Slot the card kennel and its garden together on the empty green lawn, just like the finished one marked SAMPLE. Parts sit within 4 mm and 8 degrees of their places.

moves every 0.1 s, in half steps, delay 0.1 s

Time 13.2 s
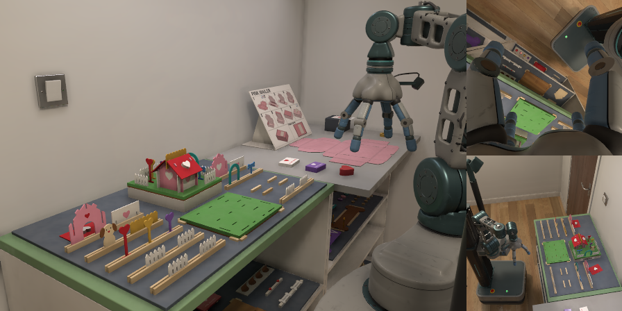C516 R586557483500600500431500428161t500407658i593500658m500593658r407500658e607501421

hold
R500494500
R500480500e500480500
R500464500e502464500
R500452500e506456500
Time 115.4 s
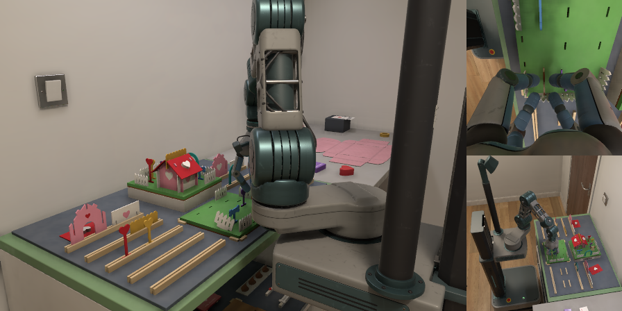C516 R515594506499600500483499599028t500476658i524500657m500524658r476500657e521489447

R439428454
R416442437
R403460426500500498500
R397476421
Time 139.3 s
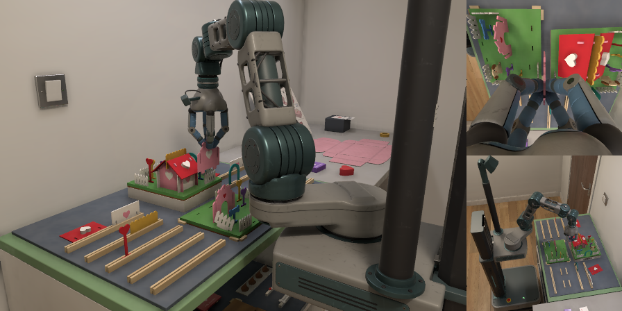C516 R481571517499600501481499598004t500489657i512500657m500511657r488500657e512490451

R493564425
R496560453
R498550478
R500538492
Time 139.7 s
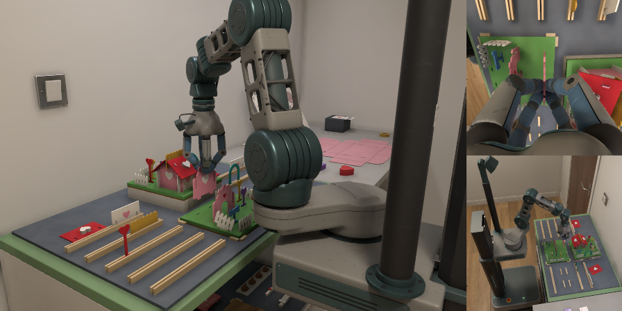C516 R480584503500600500481500598004t500489657i512500657m500511657r488500657e512490446

R500524498
hold
hold
hold
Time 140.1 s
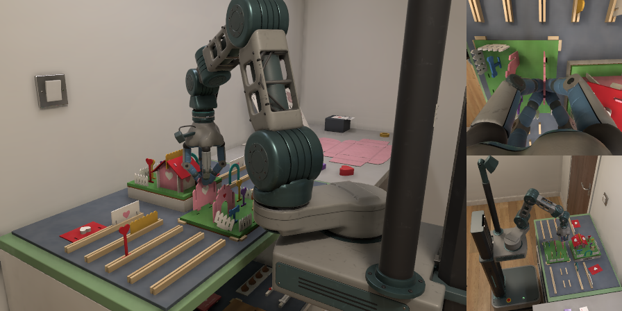C516 R480589503500600500481500598004t500489657i512500657m500511657r488500657e511490446

R500500500
R499504502
R495506505502498501500
R496506507503498503500
R499508502
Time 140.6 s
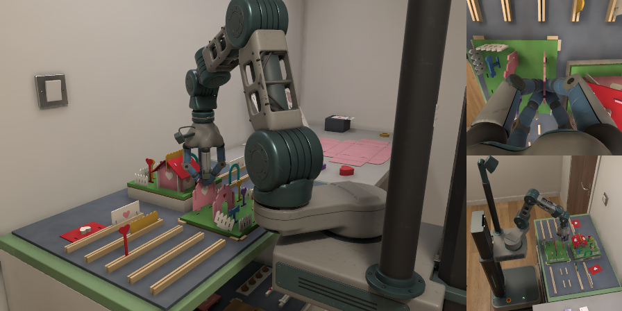C516 R480589503499600501481499598004t500489657i512500657m500511657r488500657e511491447

R500510500
R500510500
R500510500
R500510500
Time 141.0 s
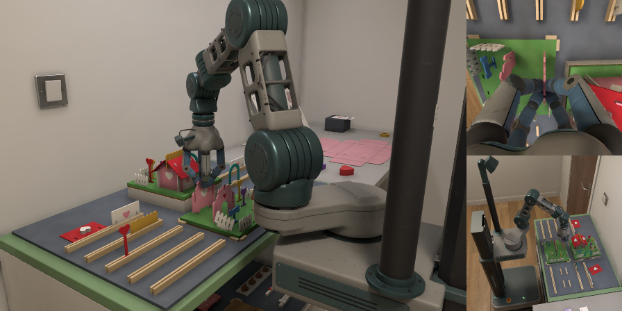C516 R479592504498600501480498598004t500489657i512500657m500511657r488500657e511491448

R500510500
R500510498
R500506500
R500502500
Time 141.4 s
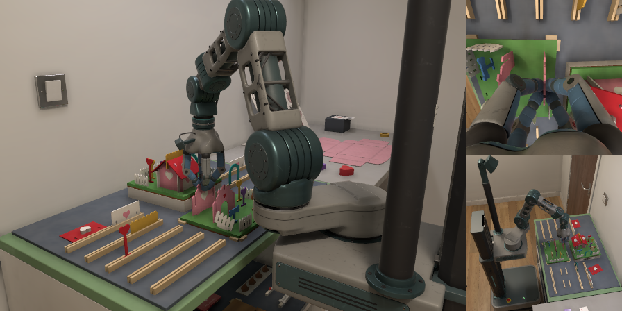C516 R480594503498600501480499598004t500489657i512500657m500511657r488500657e510491449

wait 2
Rt500506497i490500495m499489495r510500495
Rt500499500i501500500m500499500r500500501
Rt500498500i502500500m500502500r498500500
Rt500496500i504500500m500504500r496500500
Rt500492500i509500500m500510499r491500499
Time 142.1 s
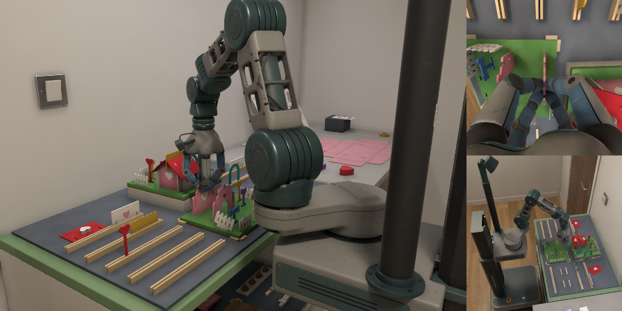C516 R479594503498600501480498598009t500486657i515500657m500514658r486500658e510491448

Rt500490500i510500500m500510499r490500499
Rt500494500i506500500m500507499r493500499
Rt500498500i502500500m500502500r498500500
hold
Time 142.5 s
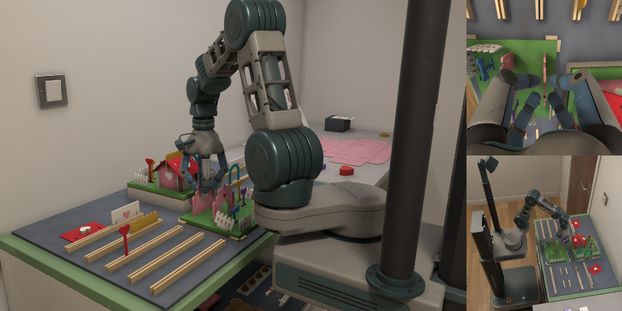C516 R479594503498600501480499598027t500477657i523500657m500523657r477500657e510491449

Rr501500501
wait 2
R500488500
R500472500
R494452500500492500500
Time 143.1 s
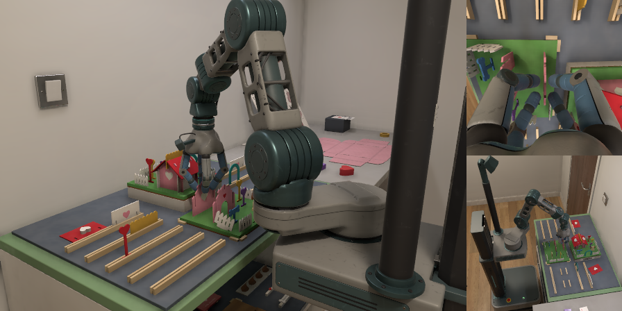C516 R479592504498600501480498598026t500477657i523500657m500522657r478500658e511491447

R486436495500482498500
R476428494499464496500
R466430490497446497500
R463438491498442499500
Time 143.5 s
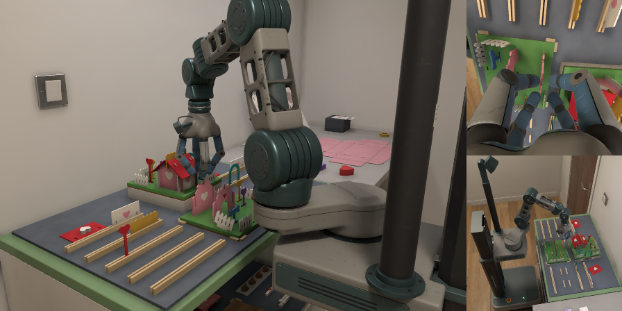C516 R477580503499600501467499594026t500477657i523500657m500522657r478500658e512489444

R463444491498452499500
R473458492500468498500
R487480497500486500500
hold
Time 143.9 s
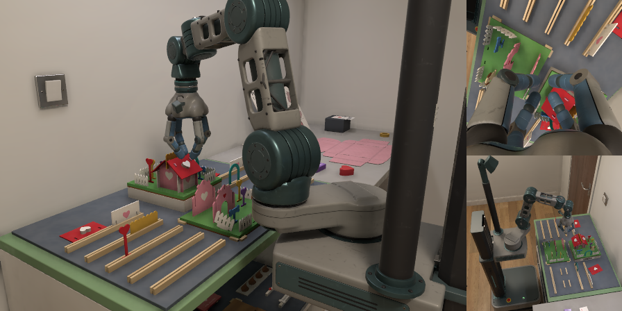C516 R470568501500600500437500578026t500477657i523500657m500522657r478500658e511489443

hold
hold
hold
R500502500
hold
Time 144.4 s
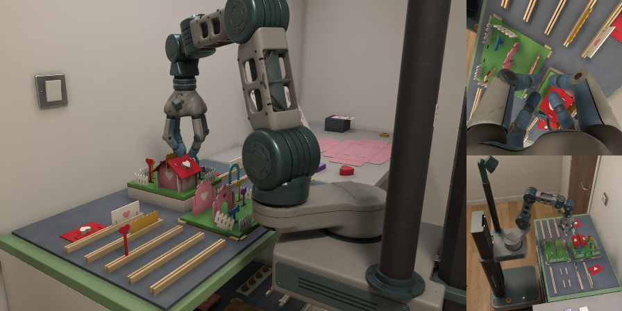C516 R469568501500600500436500577026t500477657i523500657m500522657r478500658e511489443

hold
hold
Rt500497502i505500502m500503502r495500502
Rt500480506i526500507m500520506r473500507
Rt500458506i559500504m500546506r440500503
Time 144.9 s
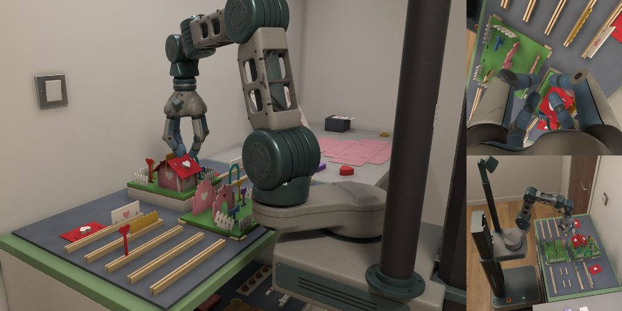C516 R469568501500600500436500577031t500475658i526500658m500524658r475500659e511489444

Rt500443500i578500490m500560500r421500489
Rt500453495i572500477m500551494r434500481
Rt500471494i540500482
Rt500488496r483500490
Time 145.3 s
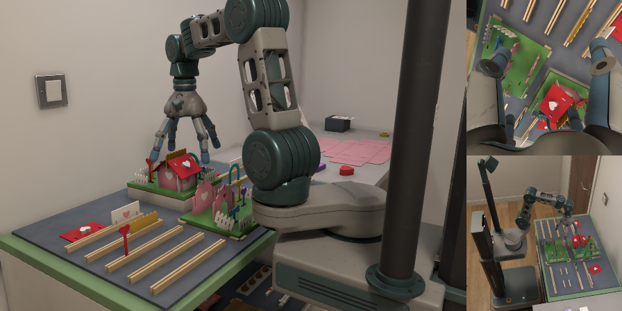C516 R469568501500600500436500577159t500410659i613500648m500588659r391500649e511489443

Ri511500491r488500491
Ri509500492r490500492
R498494499t500512500m500489500r492500493
R491482496m500488500
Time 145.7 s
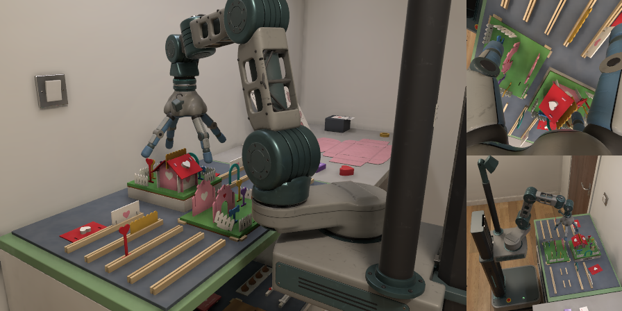C516 R469568501500600500436500577161t500407658i622500640m500592658r379500641e511489443

R476470494500498500500t500511500m500489500
R456462489500496500500t500510499m500490499
R433466482500492500500t500511500m500489500
R411472475500490500500t500511500m500489500
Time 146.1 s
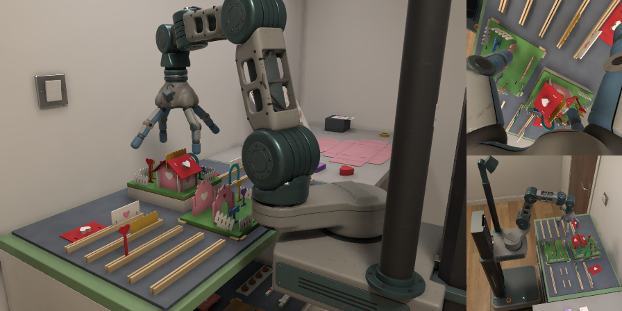C516 R460561498500600500434500575130t500426658i624500638m500575658r376500638e508489444

R397492471500488500500t500512500m500489500e445524518
R393522470498484500500t500511500m500489500e439534518
R404554471498482500500t500511500m500489500e440536515
R422580477500482502500t500512500m500489500e450530513
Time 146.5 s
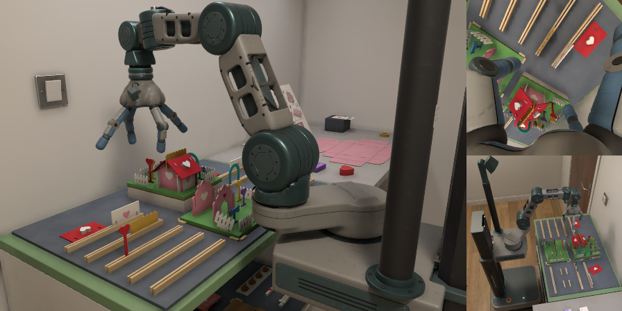C516 R439564492501600499426501567102t500441658i624500638m500562658r376500638e495496448

R442598484500484502500t500512500m500489500e459528510
R460610488500486502500t500512500m500488500e463530509
R473612492501486504500t500512500m500488500e469530508
R484606496501490504500t500513500m500487500
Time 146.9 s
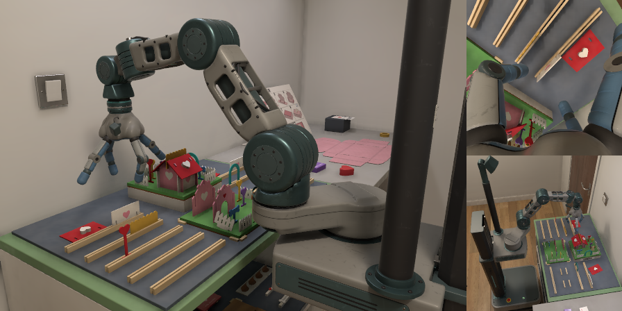C516 R429586489501600500419501559073t500456658i624500638m500548658r376500638e486502450

R494590500500494502500t500513500m500487500
R500570500t500513500m500487500
R502550500t500513500m500487500
R502536500t500513500m500487500
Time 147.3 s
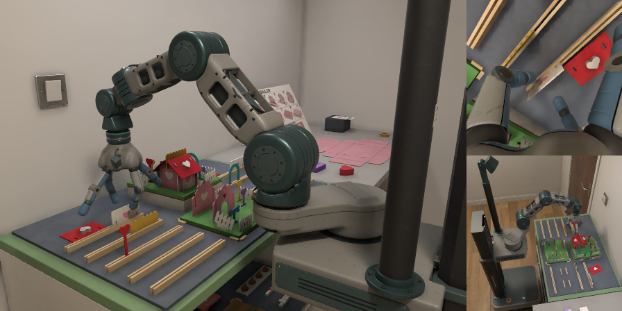C516 R428601489501600500418501557044t500471658i624500638m500534658r376500638e483506452

R502522500t500506499m500487499
R500510500t500506499m500488499
Rt500505498i500500501m500495497r501500501
Rt500503500m500496500r499500500
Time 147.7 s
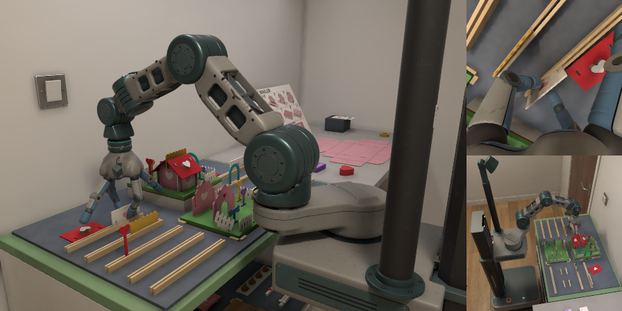C516 R428605489500600500418500557017t500483657i624500638m500519657r376500638e482508453

Rt500502499i499500501m500495498r501500501
Rt500506497i495500504m500487495r505500504
Rt500501500i500500499m500499500r501500500
Rt500501502i502500498m500501503r498500498
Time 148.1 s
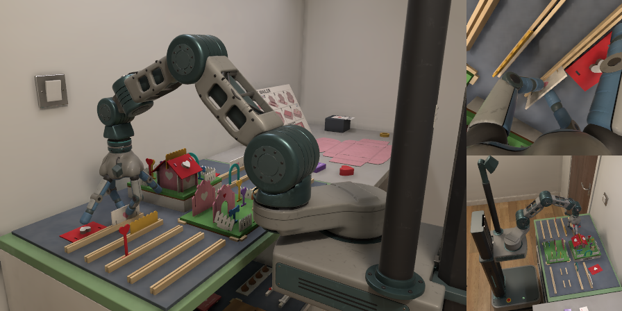C516 R428605489500600500418500557005t500487655i621500640m500511654r379500640e482508453

Rm500502504
Rt500503501m500499502r498500499
Rt500505500m500496500
Rt500505500m500495500
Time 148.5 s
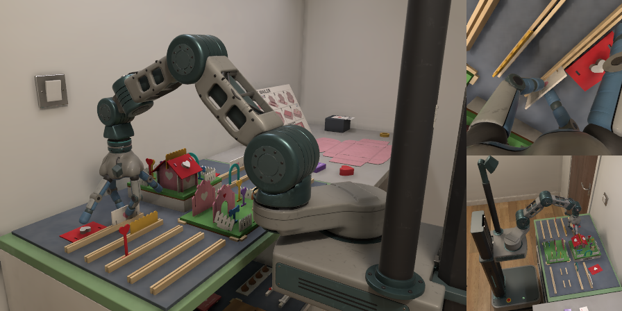C516 R428605489500600500418500557005t500489658i624500638m500512658r376500638e482508453

Rt500505500m500495500
R500498500t500501499m500498499
R500496500t500512492i497500503m500481487r502500502
R500486500t500523483i495500505m500465472r505500505
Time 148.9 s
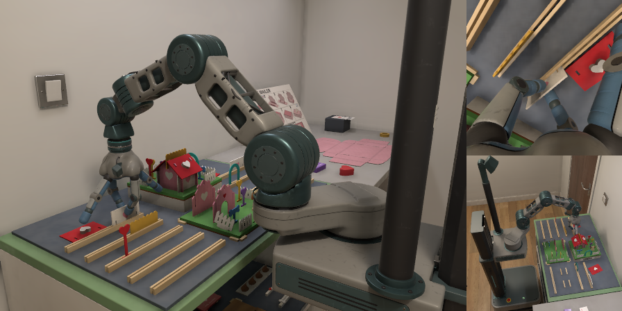C516 R428604489500600500418500557000t500491658i624500638m500510658r376500638e482508453

R500474502t500529478i493500506m500459463r507500506
R509462502500496500500i493500505r507500506
R523456500500490500500t500527479i493500505r507500505
R544454501500474500500i493500505r507500505
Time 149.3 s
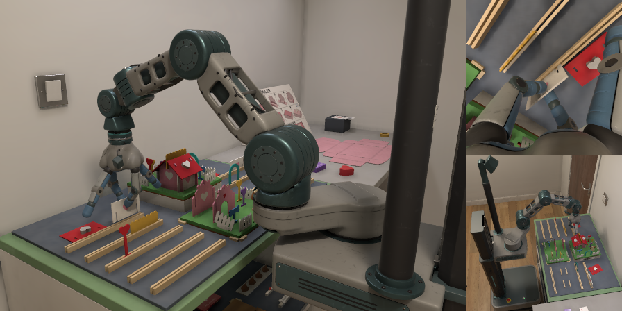C516 R429598489500600500417500555000t500493656i616500644m500508656r383500644e484506452

R562456501500454500500i493500505r507500505
R571464502500442500500t500527480i493500505r507500505
R569472503500436498500i493500504r507500505
R563478503500434498500i493500504r505500503
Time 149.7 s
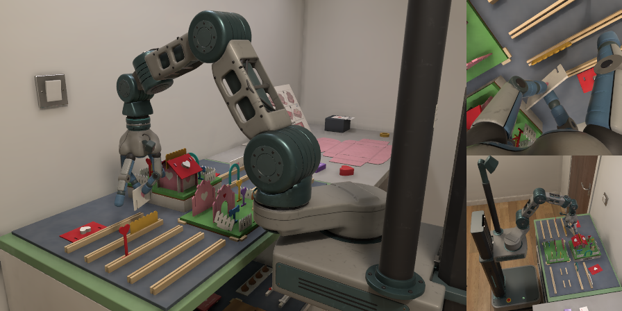C516 R442590489499600500403499524000t500493656i608500650m500508656r392500651e494497448

R561480503500434498500i492500504r501500500
R560482501500436498500i492500504r499500499e536484478
R558482502500436498500r502500501
R558484500500434498500r504500502
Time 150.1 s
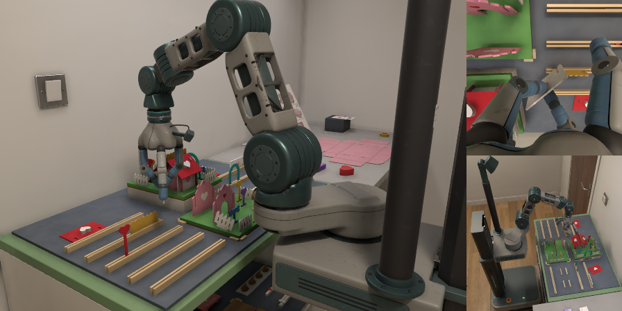C516 R457585489499600500405499470000t500493656i598500655m500508656r394500652e504491443

R563486503500434498500
R569488503500436498500m500460463r503500502
R575488501500438500500r503500502
R573494502500448500500
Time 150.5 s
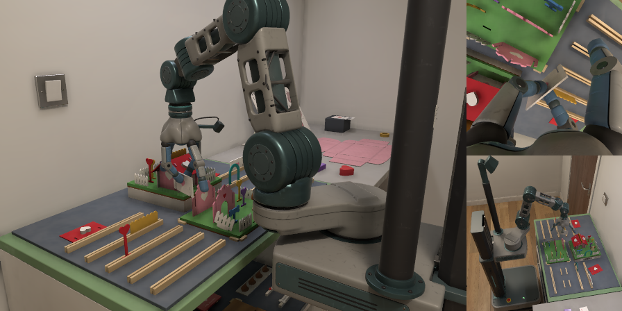C516 R471583490499600500429499429000t500493656i597500656m500508656r399500655e513488439

R563500503500464498500r500500499
R542510502501478498500
R521518501r500500499
R508518500r503500501
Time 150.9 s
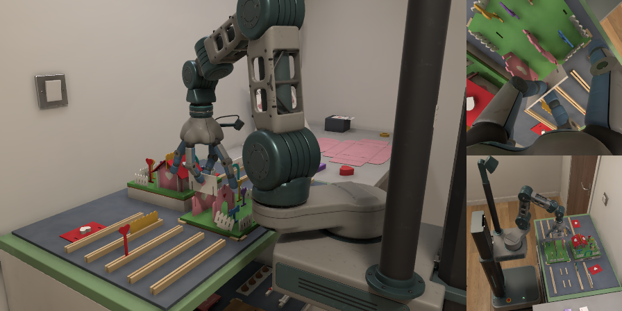C516 R480584490499600500444500417000t500493656i597500656m500508656r399500654e517487436

hold
hold
R500500500
hold
R500502502498500500500
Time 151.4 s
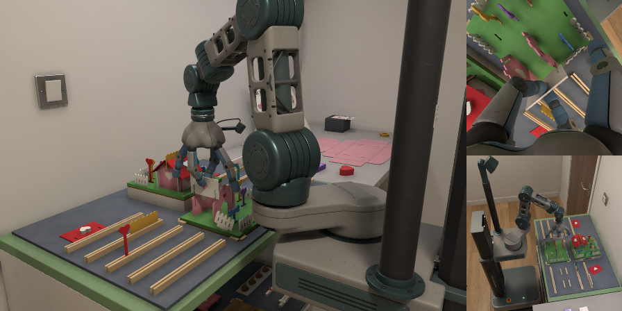C516 R481586490500600500444500417000t500493656i597500656m500508656r402500655e516487437

R501504504495502503500
R501508504495502503500
R503510503
R500512500
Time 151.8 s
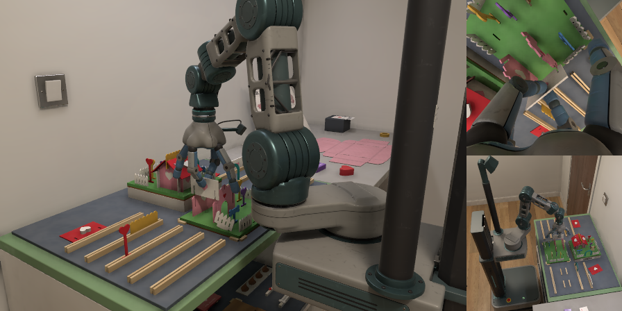C516 R481587491498600498443497418000t500493656i597500656m500508656r402500655e516487439

R500512500
R500512500
R500510500
R500510500
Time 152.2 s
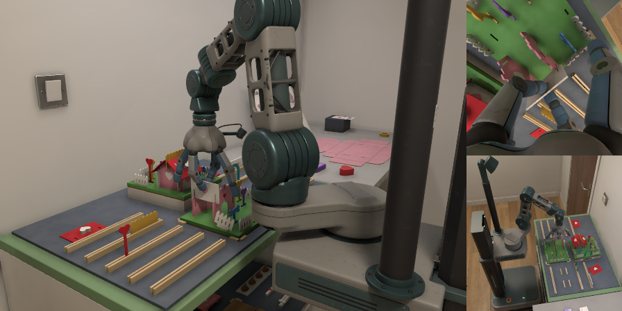C516 R481589491498600497443497418000t500493656i597500656m500508656r402500655e515487440

R500510500
R500512500
R500512500
R500510500
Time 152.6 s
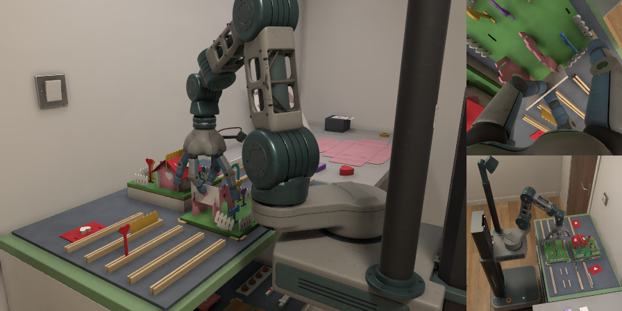C516 R481591491498600497443497418000t500493656i597500656m500508656r402500655e515488441

R500510500
R500510500
R500512500
R500512500
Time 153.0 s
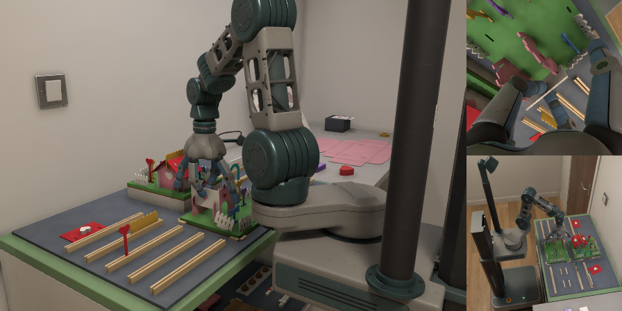C516 R481594491498600497443497418000t500493656i597500656m500508656r402500655e514488442

R502510500
R502510500
R500510502
R500512502
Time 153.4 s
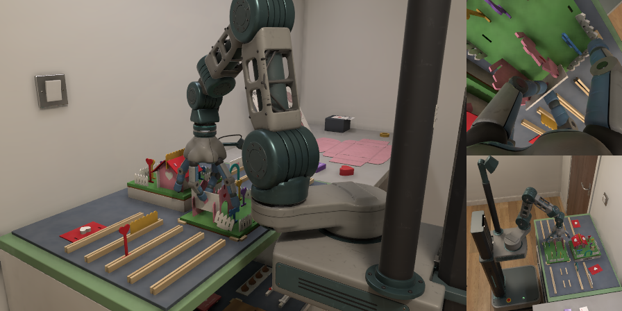C516 R481596490498600497443497418000t500493656i597500656m500508656r402500655e513488443

R500512500t500526481m500459462
R500510500
R498510500
R500510500
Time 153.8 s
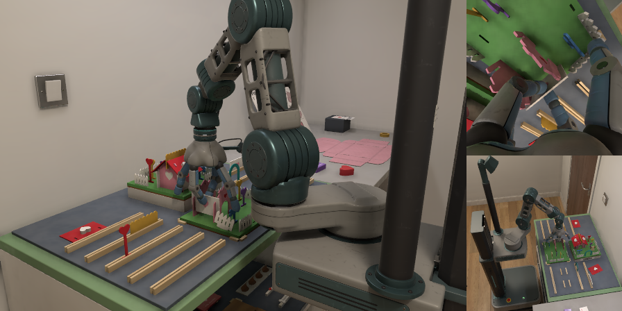C516 R481599491498600497443497418000t500493656i597500656m500508656r402500655e512489445

R500512500
R500512502
R500510500
R500508500
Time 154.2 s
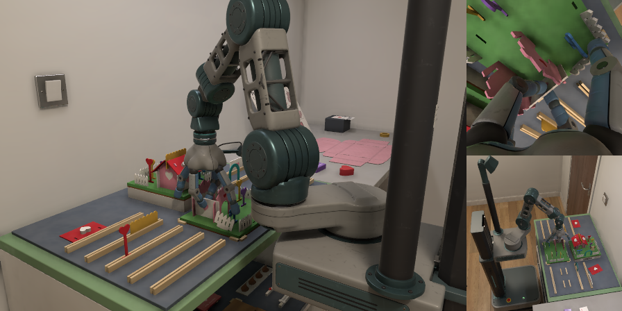C516 R481601491498600497443497418000t500493656i597500656m500508656r402500655e512489446

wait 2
Rt500520486m500467473
Rt500507496m500488493
Rt500499500m500501500
Rt500498500m500502500
hold
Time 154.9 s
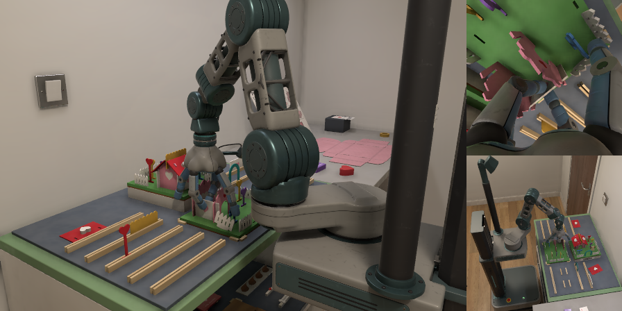C516 R481602491498600498443497418000t500492656i597500656m500509657r402500655e511489447

hold
Ri502500499r498500499
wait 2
Rt500498500m500501500
Rm500501499
Rm500501499
Rt500499500i506500497m500501500r494500497
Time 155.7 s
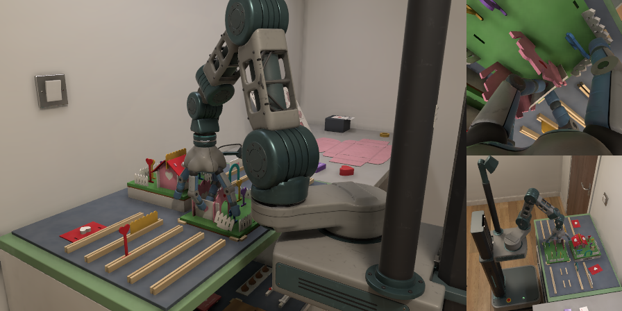C516 R481602491498600498443497418004t500489656i599500655m500512656r401500654e511489447

Rt500498501i515500491m500502501r485500491
R500498500t500498501i518500489r483500489
R500494500t500498501i516500489r485500490
R500488500i511500491r489500492
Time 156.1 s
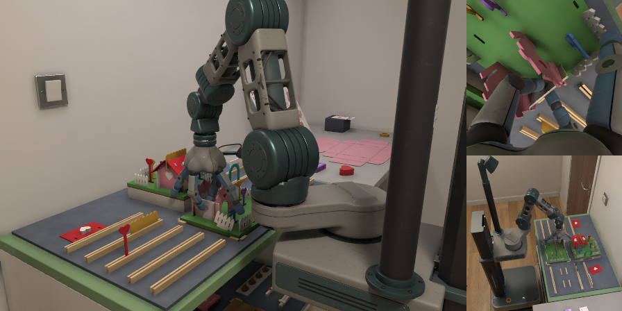C516 R481602491498600498443497418008t500487657i617500645m500513657r384500644e511489446

R502480500i507500494
R502472500r496500496
R500476500
R500488500i501500499
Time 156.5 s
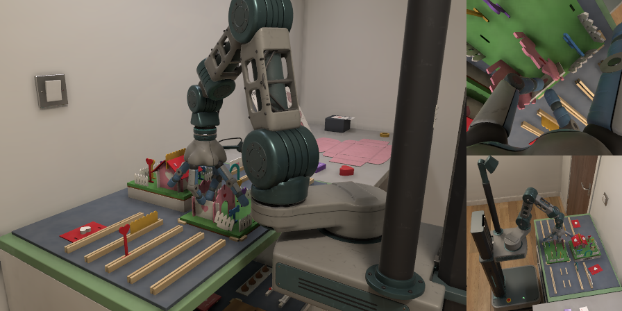C516 R481597491498600498443497418008t500486657i623500639m500513657r377500639e513488444

Rr499500499
hold
hold
R500482502t500494500m500506500
R501462504
